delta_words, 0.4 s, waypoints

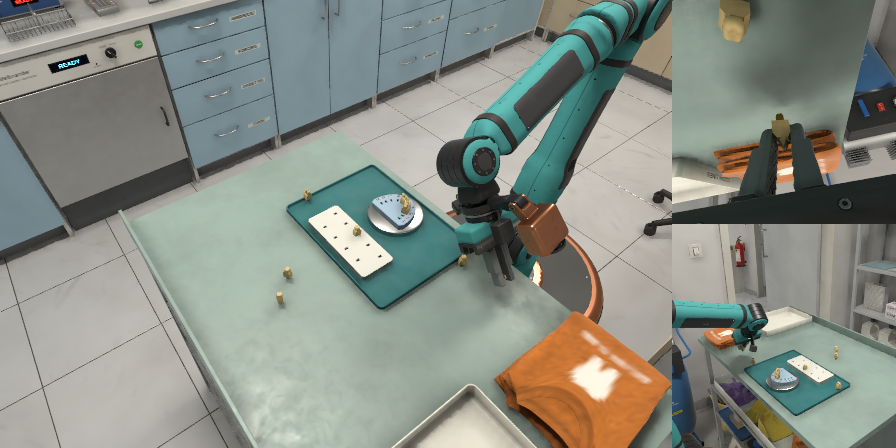R 302 675 505, 35 79 -51, 83 -1 56, 14. Camera 732, -1 72 69, 100 1 0

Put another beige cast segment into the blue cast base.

R left 19 up 26 away 27 cw 12 close 13
